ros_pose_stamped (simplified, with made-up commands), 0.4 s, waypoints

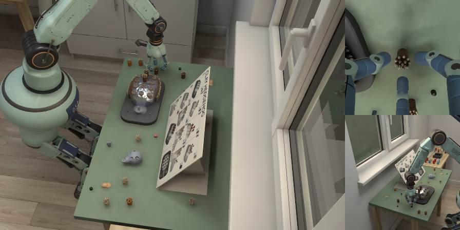R 370 253 47, 0 0 -100, 68 73 0, 38, tips 0 -27 147, 23 13 147, -23 14 147. Base. Camera 583 -963 1210, -7 62 -78, 99 13 2
pose: {position: {x: 0.3697, y: 0.2530, z: 0.0475}, orientation: {x: -0.366, y: -0.931, z: 0.000, w: 0.001}}
gripper: {position: 0.0378}
thumb: {thumb_x: 0.0000, thumb_y: -0.0267, thumb_z: 0.1468}
index: {index_x: 0.0233, index_y: 0.0132, index_z: 0.1470}
middle: {middle_x: -0.0234, middle_y: 0.0138, middle_z: 0.1468}
base: {forward: 0.0000, left: 0.0000, turn_left: 0.000}

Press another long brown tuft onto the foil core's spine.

pose: {position: {x: 0.3705, y: 0.2544, z: 0.0231}, orientation: {x: -0.369, y: -0.929, z: 0.001, w: -0.002}}
index: {index_x: 0.0232, index_y: 0.0131, index_z: 0.1470}
middle: {middle_x: -0.0233, middle_y: 0.0139, middle_z: 0.1468}
